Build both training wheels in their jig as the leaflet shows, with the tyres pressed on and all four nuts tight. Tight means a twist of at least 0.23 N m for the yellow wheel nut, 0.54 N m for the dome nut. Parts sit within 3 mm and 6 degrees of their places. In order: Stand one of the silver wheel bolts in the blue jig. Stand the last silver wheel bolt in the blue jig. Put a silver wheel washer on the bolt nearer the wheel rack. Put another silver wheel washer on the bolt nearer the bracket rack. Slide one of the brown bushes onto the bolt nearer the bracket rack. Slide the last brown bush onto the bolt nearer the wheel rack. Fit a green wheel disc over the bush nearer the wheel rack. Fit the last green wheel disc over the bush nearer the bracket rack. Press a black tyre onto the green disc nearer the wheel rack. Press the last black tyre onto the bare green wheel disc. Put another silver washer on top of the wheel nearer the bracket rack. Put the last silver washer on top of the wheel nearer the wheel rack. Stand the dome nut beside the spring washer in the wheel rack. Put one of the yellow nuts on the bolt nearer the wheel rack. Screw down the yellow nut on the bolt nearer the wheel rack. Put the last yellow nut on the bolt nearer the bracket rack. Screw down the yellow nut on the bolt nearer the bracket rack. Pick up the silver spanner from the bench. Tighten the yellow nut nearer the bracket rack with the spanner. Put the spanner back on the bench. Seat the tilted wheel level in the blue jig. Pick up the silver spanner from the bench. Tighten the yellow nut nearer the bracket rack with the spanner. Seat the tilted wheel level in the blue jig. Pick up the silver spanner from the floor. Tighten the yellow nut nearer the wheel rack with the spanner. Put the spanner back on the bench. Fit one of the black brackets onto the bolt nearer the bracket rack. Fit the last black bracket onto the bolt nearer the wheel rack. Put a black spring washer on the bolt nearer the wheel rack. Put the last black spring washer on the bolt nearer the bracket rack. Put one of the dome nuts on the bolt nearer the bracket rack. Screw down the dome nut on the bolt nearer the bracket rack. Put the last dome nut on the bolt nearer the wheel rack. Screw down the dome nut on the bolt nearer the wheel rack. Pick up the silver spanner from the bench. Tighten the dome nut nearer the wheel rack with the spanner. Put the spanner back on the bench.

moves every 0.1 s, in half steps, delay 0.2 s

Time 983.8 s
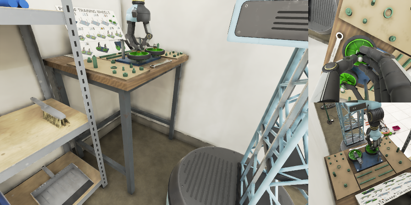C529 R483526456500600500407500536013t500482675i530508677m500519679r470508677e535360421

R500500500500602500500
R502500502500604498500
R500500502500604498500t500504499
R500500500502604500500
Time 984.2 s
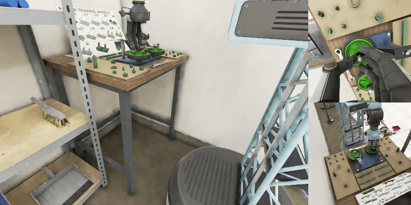C529 R483526456500600499454501589013t500482675i530508677m500519679r470508677e529360414

R500500500502604500500
R500500500500604500500e472504466
R500500500500602500500
R502500500500574498500m500494498r500499500
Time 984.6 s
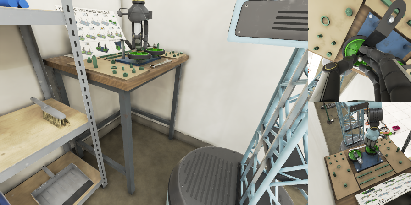C529 R483526456500600500526500596013t500483675i530508677m500519679r470508677e523361407

R500500500500536498500
R500500500
hold
hold
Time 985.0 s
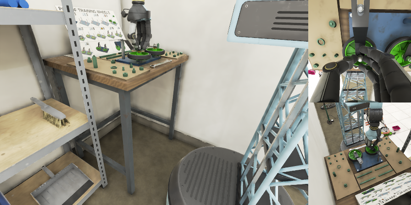C529 R483526456500600499557500582013t500483675i530508677m500519679r470507677e520361403

R500500500500504500500
R500500500500540500500
R500500500500578500500
R498500500500600500500
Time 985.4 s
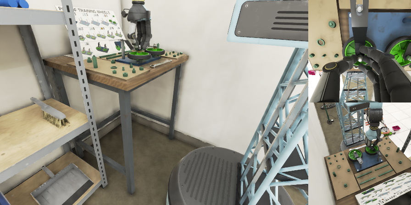C529 R483526456500600499565500576013t500483675i530508677m500519679r470507677e519362402

R500500500500604500500
R502500500500606500500
R502500500500604500500
R500500500500604498500
